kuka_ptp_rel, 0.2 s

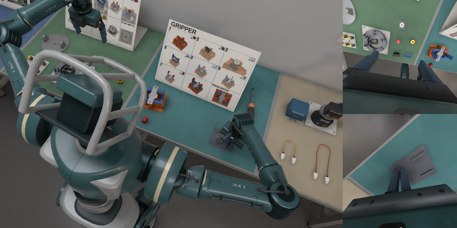R joints 104 83 -119 119 -96 76 -122, 351 -382 23, 0 -1 -100, 37 93 -1, 8. L joints 117 56 -93 94 -72 109 -138, 444 302 282, -1 0 -100, 1 -100 0, 110. Torso joints 329. Base. Camera -153 -279 1040, 46 16 -87, 40 -92 4

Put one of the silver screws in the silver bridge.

R: PTP_REL {A1 1.14, A2 0.58, A3 1.29, A4 0.53, A5 1.08, A6 2.17, A7 -0.27}
R: GRIP(0.0)
